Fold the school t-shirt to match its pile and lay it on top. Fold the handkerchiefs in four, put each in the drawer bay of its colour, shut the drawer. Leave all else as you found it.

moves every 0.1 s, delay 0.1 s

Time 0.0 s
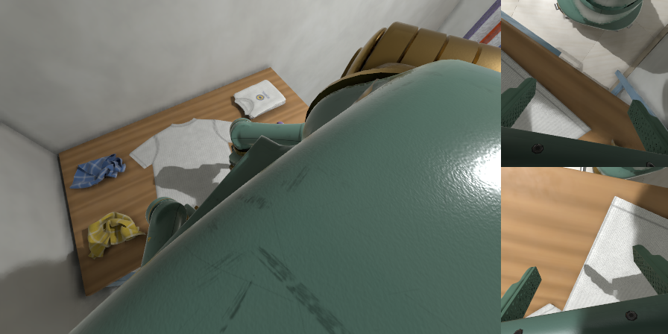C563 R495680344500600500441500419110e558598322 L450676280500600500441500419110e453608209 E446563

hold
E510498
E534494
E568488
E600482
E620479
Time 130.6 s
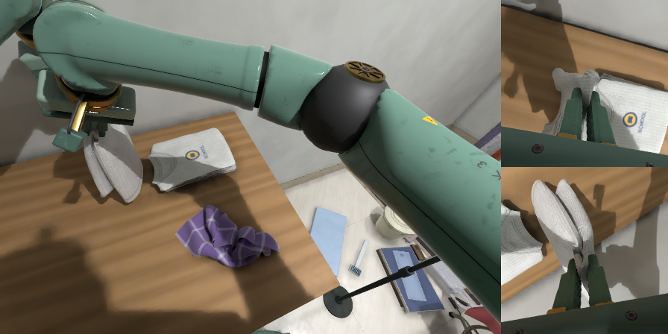C550 R425564326444579526419454463009e526532298 L411564358486594530591500541007e386543284 E500550

hold
hold
hold
hold
hold
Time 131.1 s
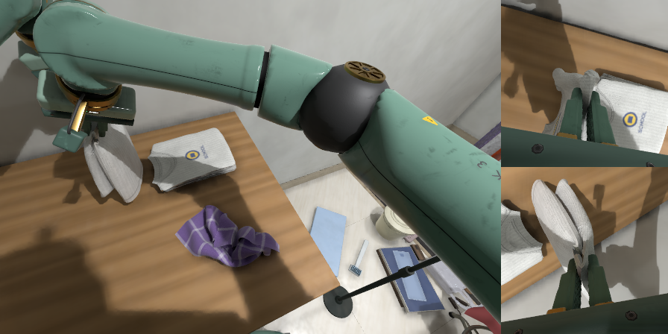C550 R425564326444579526419454463009e526532298 L411564358486594530591500541007e386543284 E500550

hold
hold
hold
hold
hold
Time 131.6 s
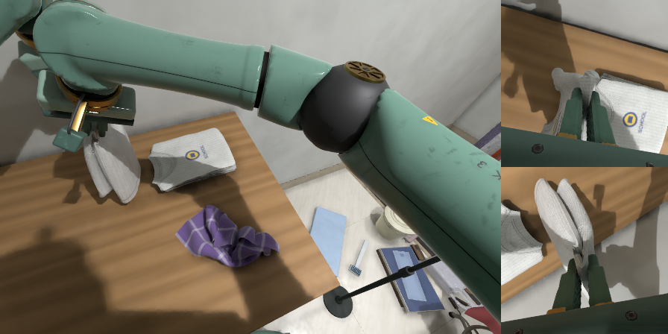C550 R425564326444579526419454463009e526532298 L411564358486594530591500541007e386543284 E500550

hold
hold
R504499501 L504499501
R509499503 L509499503
R513500505 L513500505500500501500
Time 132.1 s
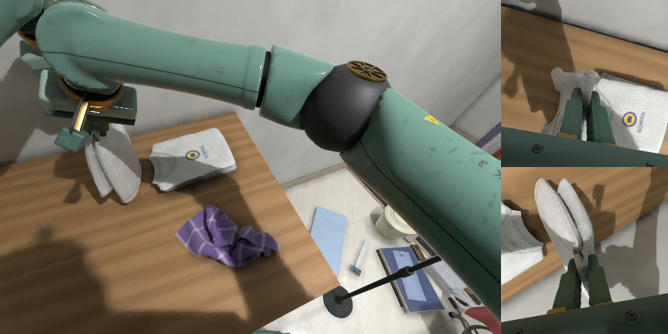C550 R426564327444579526419455463009e526532298 L412564358486594530591500541007e386543284 E500550

R515500506 L515500506
R517500507 L516500507500500501500
R518501507500500499500 L518500507
R520502508500500498500 L521501508500500501500
R521502508 L522501509
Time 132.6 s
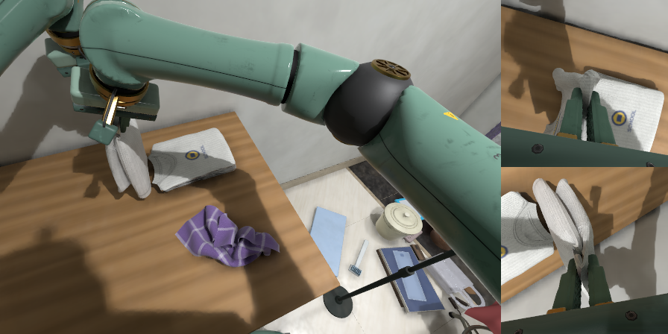C550 R434565331444579526419455462009e534533302 L420565362485594529591502541007e392542289 E500550

R522503509500500498500 L522502509499501501500
R522504509 L522504509499501501500
R521505508501501498500 L521505509500500502500
R521507508501501497500 L521507509
R521511508501500497500 L520511508500500502500
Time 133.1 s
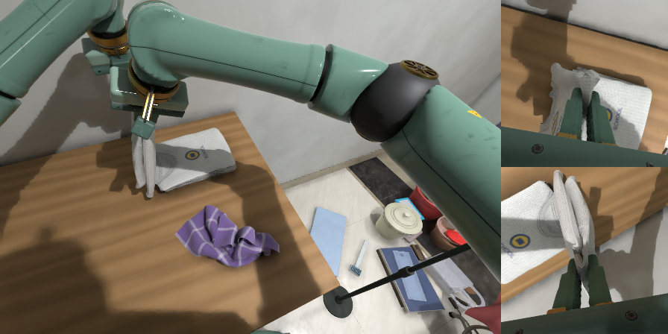C550 R446567336447580527417458462009e543535305 L432567367482594528591505541007e401542296 E500550

R520514508501500497500 L519515507
R519516508502500496500 L519517507500501501500
R518517508502500495500 L518518507500501501500
R517518506502500495500 L517518507
R517518506502501496500 L518518507
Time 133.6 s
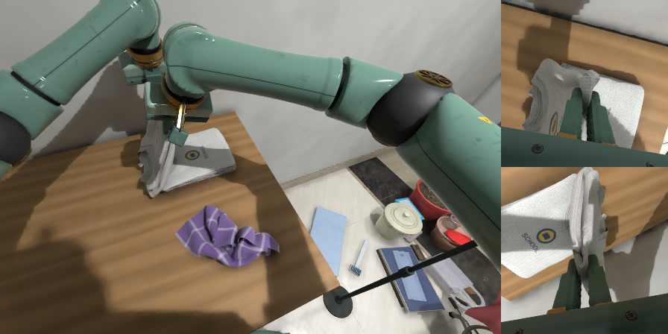C550 R456576340452583529415465461009e551538306 L442576371480594527591507541007e411545300 E500550

R516519506502501496500 L516519506
R515520506502500495500 L515520506
R513521506502500495500 L514521505
R513522506502500495500 L514521505
R514522506502500495500 L513521505
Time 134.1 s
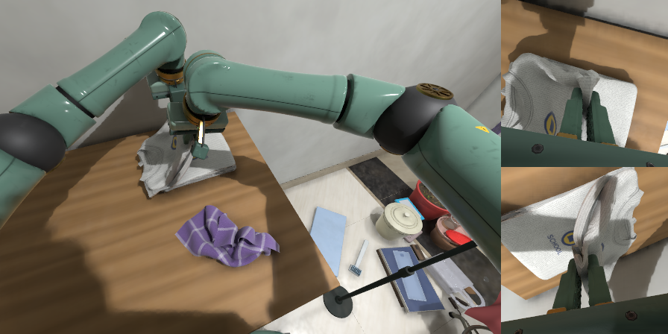C550 R464587344459585532412474460009e555542306 L450587375480594527591507541007e419550302 E500550

R513521505502500495500 L513521505
R513522505502501495500 L513521505
R514522505502501494500 L513522506
R514521505503500494500 L514521506
R512520505503500495500 L513519505501500499500
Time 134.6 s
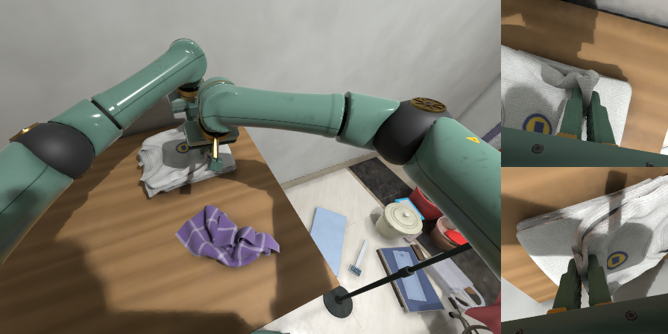C550 R471599347468588536410484459009e557547306 L457599378480594527591507541007e427555303 E500550

R511518504502500495500 L512517504
R510516503502500495500e501502500 L510516504501500499500
R509513503502500495500 L508513503
R507510503502500496500 L507511503501500499500
R506508503502500497500 L506509502501501498500
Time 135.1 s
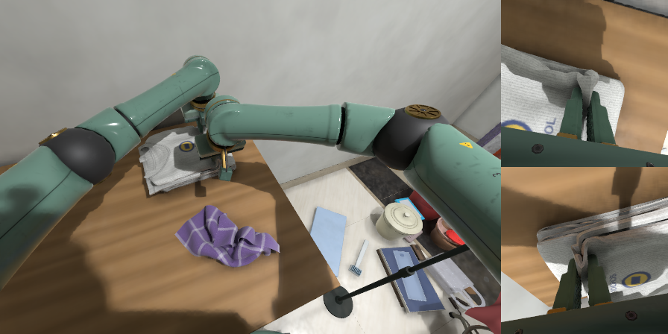C550 R476607349475588539409493458009e558550306 L462608380481594528591506541007e434558303 E500550

R505507502502500497500 L505507501
R504505501
hold
hold
L501504500
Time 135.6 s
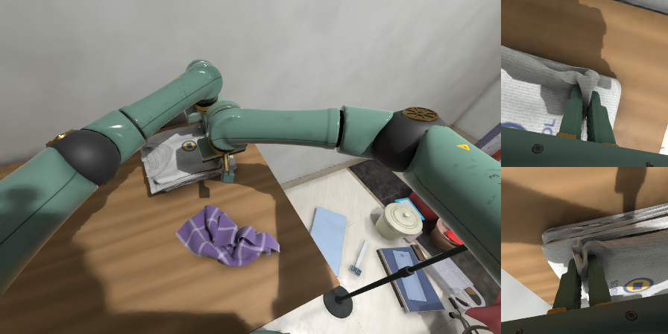C550 R477609350477588541409496458009e558551306 L464609381483594529591504541008e436559303 E500550

hold
hold
R504502501 L502502500
R505501501 L503501501
R505500501 L505500501
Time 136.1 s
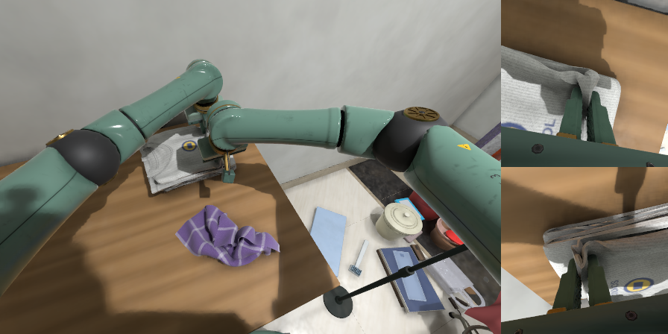C550 R478609350477588541409496458009e558551306 L464609381483594529591505541008e436559303 E500550

R505499500 L505499500
R505498500 L505499500
R504497500 L505498500
R503498500
hold
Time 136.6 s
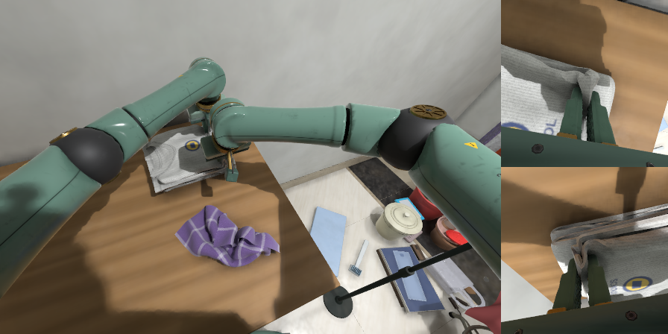C550 R480608350477588541409496458009e560550306 L466609381483594529591504541007e437558303 E500550

L500499500
hold
hold
R503499501500500500540 L504499501500500500540
R507498502500500500540 L507498503500499500540
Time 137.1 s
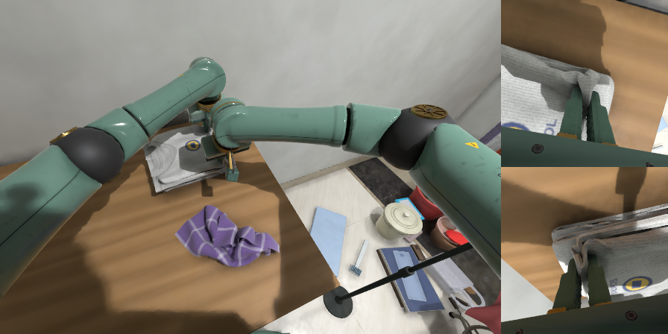C550 R480608350478588541409496458009e560550306 L466608381483594528591504541007e437558303 E500550

R509498503500500500540 L509498504500500500534
R508498503 L508498503
R505499502 L504499501
hold
hold
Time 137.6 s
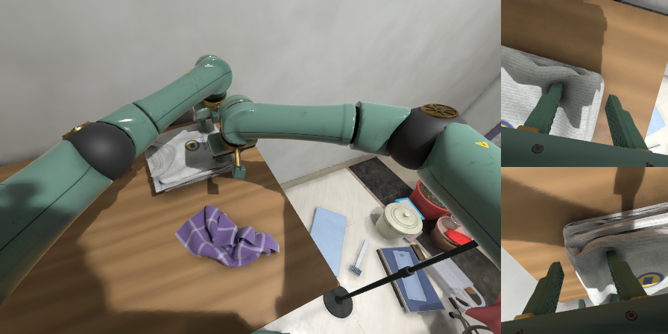C550 R484607352477588541409496458052e563549306 L469608383483594528591504541052e443556304 E500550

L500499500
hold
hold
hold
R500496500500500500488 L500496499500500500478
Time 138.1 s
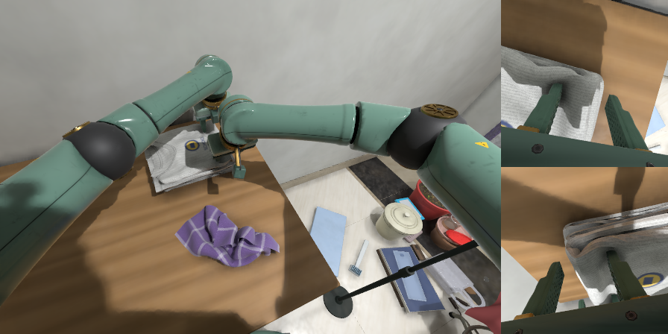C550 R484607352477588541409496458052e563549306 L469608383483594528591504541052e443556304 E500550

R500493500 L500493500
R501490499 L500489500
R501488499 L501487500
R501486499 L500487499
R501486499 L500487499
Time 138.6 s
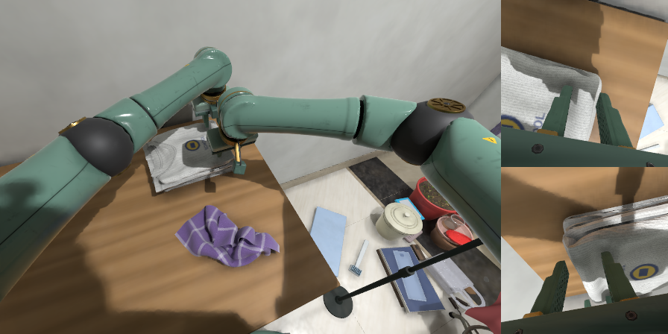C550 R484603352477588541409496458040e564547306 L470603383483594528591504541030e443554304 E500550

R500486499 L500487499
R500488499 L500488499500499500500
R500492498499500499500 L499491498500494499500
R500495497498499499500 L498493497500489498500
R501496496497498498500 L495495495501486497500
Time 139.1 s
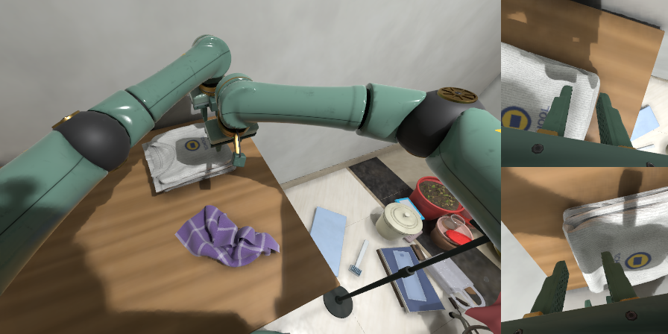C550 R484597351478589540409497458040e564544307 L469598383483595527589503546030e442551305 E500550

R502496494496498497500 L493495491501484496500
R501497491496499497500 L489496487500483496500
R501498488496499497500 L487496484500483496500
R502498486496498497500 L486496482500482496500
R503497485496498497500 L484496479500482496500
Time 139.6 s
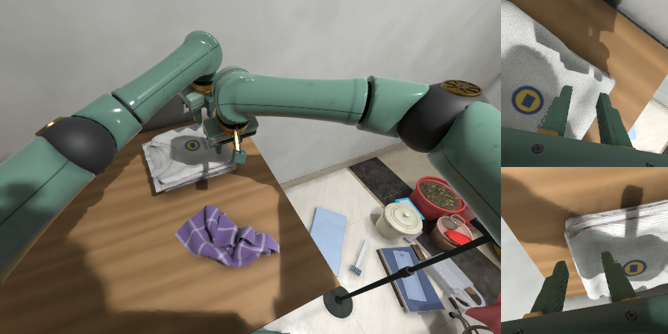C550 R485596347481592533411498455040e563541307 L464595377482595523571496570030e436553304 E500550

R503497484495498497500 L482497477500482496500e470504494
R503498483495498497500 L480497476500482496500
R503498482496498497500 L480498476500482496500
R503498482496498497500 L481499476500482496500
R503498481496498497500 L481499476499482496500
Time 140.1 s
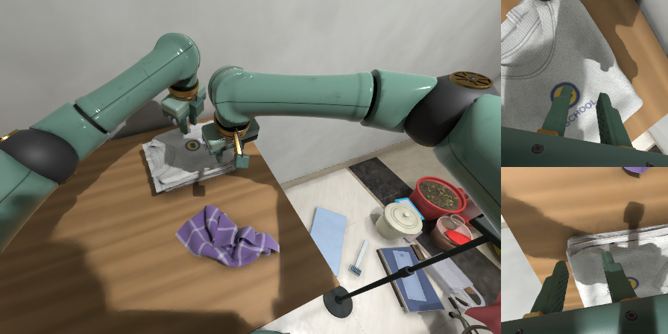C550 R486595339485596525412499452040e564539307 L454594365482596519544490589030e420557301 E500550

R503499481496499497500 L481500476499482496500
R503500481495499497500 L482500476500482496500
R502500481495498497500 L483500477500482496500
R502499481496498497500 L484499479499482496500
R502499482496498497500 L486499480499481495500
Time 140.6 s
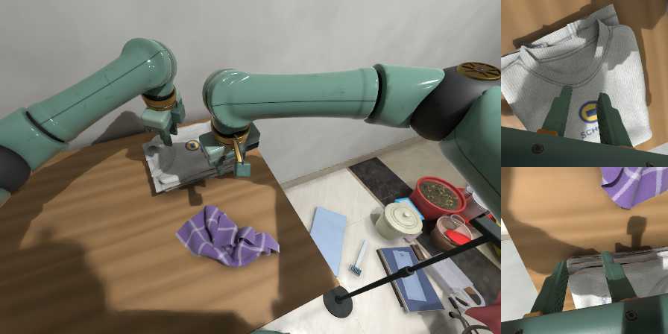C550 R488595329489598517414500449040e564536307 L445594353484598514512488599030e405556295 E500550

R502500483496498498500 L488499480500481495500
R501500484496498498500 L488500480500482496500
R500500484496498497500 L489501480500482496500
R500501483496499497500 L490501479500482496500
R500502483496499497500 L490502478500482496500
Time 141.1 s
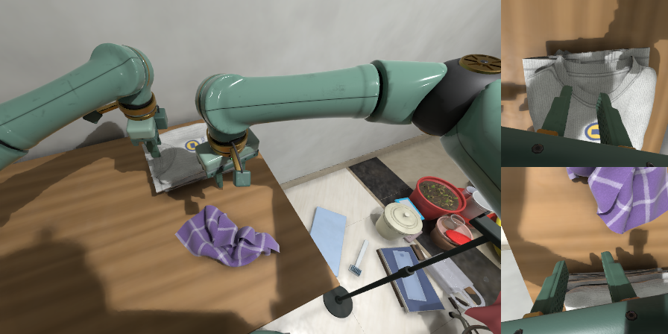C550 R488595320494599510416500446040e563534307 L438595343488599510477487596030e394553289 E500550

R501502482496498497500 L491502478500482496500
R500502482495498497500 L492503478500482495500
R500502482496498498500 L492502478500482495500
R500502482496498498500 L492502478500482496500
R500503481496498497500 L493503478500482496500
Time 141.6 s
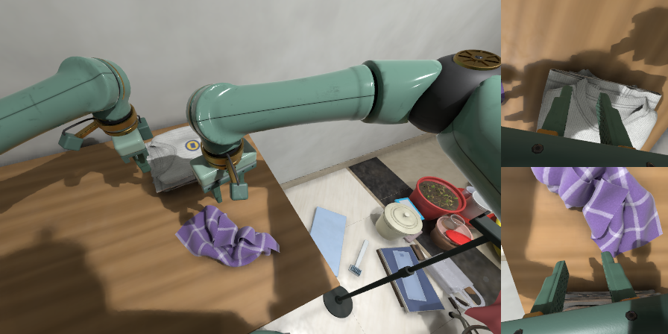C550 R488597311498600503417500444040e561533307 L434596332493599508445489583030e384551281 E500550

R500504482496498497500 L493504479500482496500
R499504483496499497500 L493504479500483496500
R500503484496499498500 L494504479500483496500e488502483
R500503483496498498500 L495504480500484496500
R500504483497498498500 L496504481500485497500
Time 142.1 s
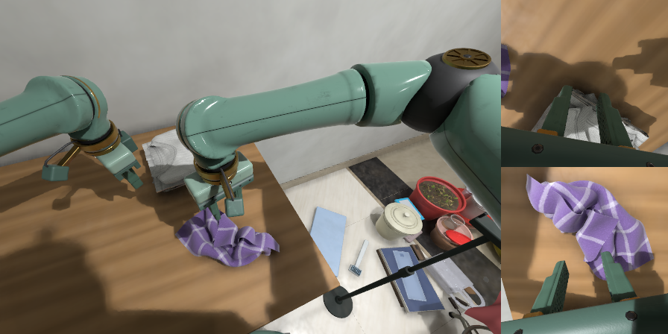C550 R488599302503600496419500442040e558532307 L430598320497600507421494561030e377550272 E500550

R500503485497499498500 L496504482500486497500
R500502487497499498500 L496504483500487497500
R500502488497499498500 L497504485500488497500
R499503489498499498500 L498503487500490497500
R499503490498499499500 L498503488500491498500
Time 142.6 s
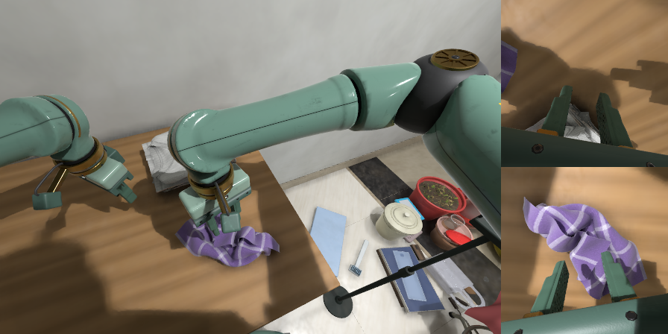C550 R488600295507599491420500440040e555532307 L428601312501600508408498540030e372549263 E500550

R499502492498499499500 L498502490500493498500
R500501493 L499502491500494498500
hold
L500501498
hold
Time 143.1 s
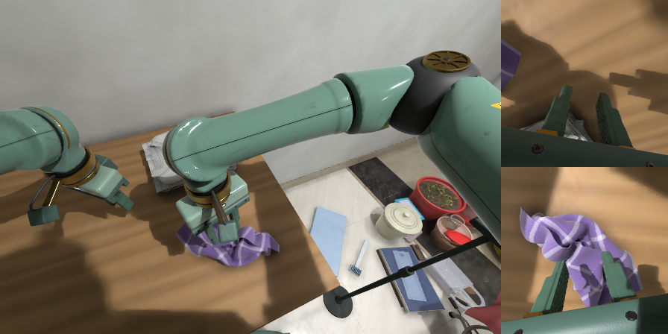C550 R488601292508599489421500439040e553533307 L428602308503600508405501530030e369549259 E500550

hold
R512498503502497501520 L513499495499496500497
R526496507504493503500 L527500491498491501500
R537494511505490506500e548504500 L538503490497487501500
R541494512506489507500e554508496 L541508489496485501500
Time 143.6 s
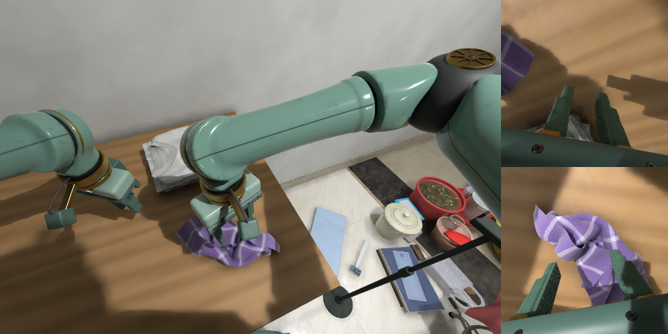C550 R495600294506600493425500434060e560532307 L435602305502600506402500522027e371550263 E500550

R539496512507489507500 L539513488496484500500
R535498511507489507500 L535515488496485500500
R531499511508489508500 L531519490497488500500
R526499510508490508500 L527521493498491500500
R520499508506492508500 L520522494
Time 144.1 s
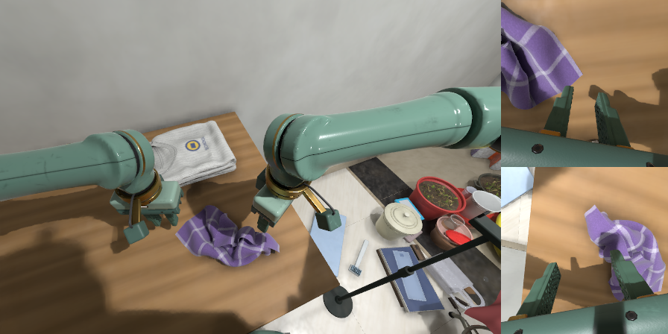C550 R514599301491599506441499420060e588538302 L454611300500600500400500497027e384555279 E500550

R513499506505494506500 L513521496
R507500503503496503500 L507513497
R502500501
L500500500
hold
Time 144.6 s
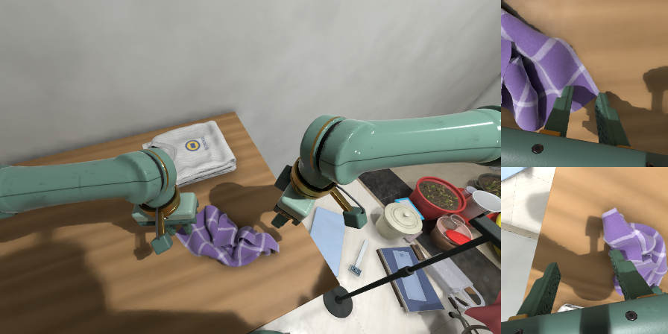C550 R518599303483598511447500415060e600543296 L459618299500600500400500494027e389561282 E500550

L500501500
L499505500
L498509500
L499511500
L500510500
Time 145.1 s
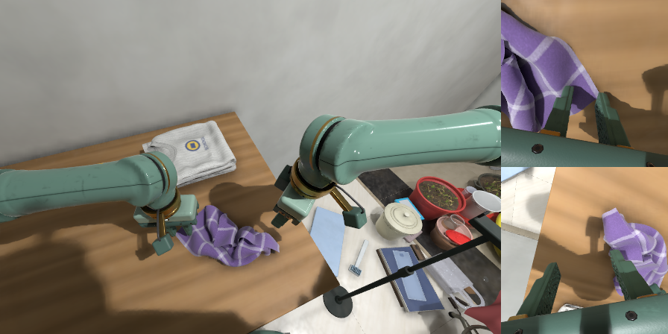C550 R518599303483598511447500415060e600543296 L458621299500600500400500494027e389562281 E500550

L500508499
L500505499
L500503499
hold
hold
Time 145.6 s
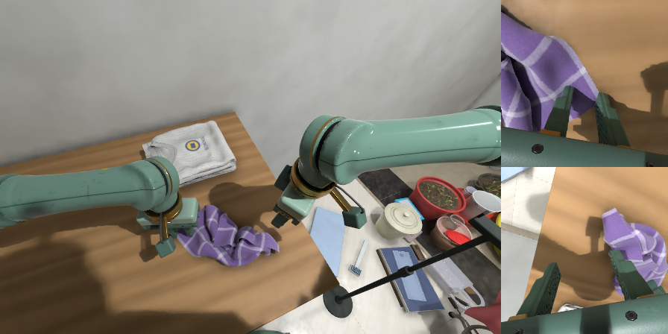C550 R518599303483598511447500415060e600543297 L458623299500600500400500494027e389564281 E500550

L500503499500500500497
hold
L500503499500500500497
hold
L500503499500500500497
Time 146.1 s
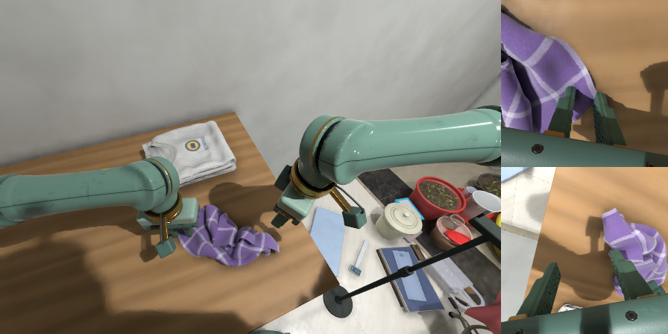C550 R518599303483598511447500415060e600543297 L459623299500600500400500494022e389564281 E500550

hold
L500503500499500500497
hold
L499503500500500500497
hold
